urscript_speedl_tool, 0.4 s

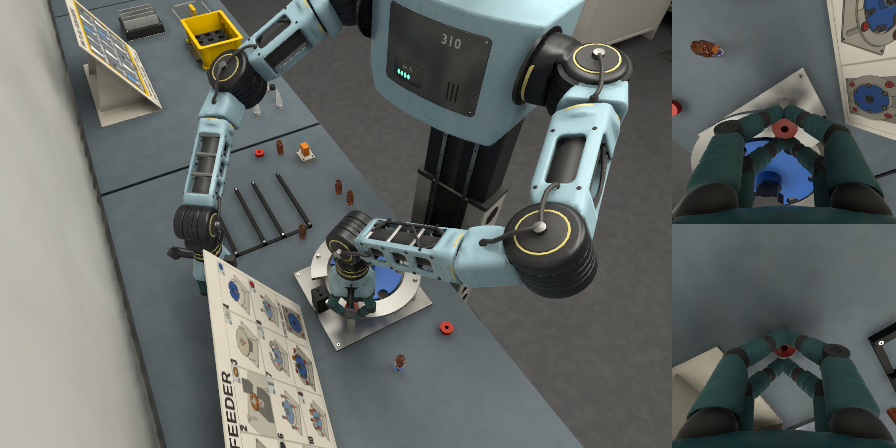R -272 876 569, 1 100 -1, 17 1 98, 0, tips 19 -2 130, 19 6 130, -19 3 130, -19 -5 130. L 17 811 481, 1 100 1, -100 0 9, 0, tips 19 7 130, 19 -8 130, -19 -3 130, -19 4 131. Base. Camera 1753, -1 76 65, 100 2 0

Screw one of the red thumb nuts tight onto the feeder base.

speedl(in_tool([0.000, 0.000, 0.000, 0.00, 0.00, 0.00]), a=5) # right
rq_move(254) # right
set_thumb([0.000, 0.000, 0.000]) # right
set_index([0.000, 0.000, 0.000]) # right
set_middle([0.000, 0.000, 0.000]) # right
set_ring([0.000, 0.000, 0.000]) # right
speedl(in_tool([0.000, 0.000, 0.000, 0.00, 0.00, 0.00]), a=5) # left
rq_move(167) # left
set_thumb([0.000, 0.031, 0.000]) # left
set_index([0.000, -0.036, 0.002]) # left
set_middle([0.000, -0.043, 0.002]) # left
set_ring([0.000, 0.046, 0.002]) # left
set_base([0.000, 0.000, 0.000])
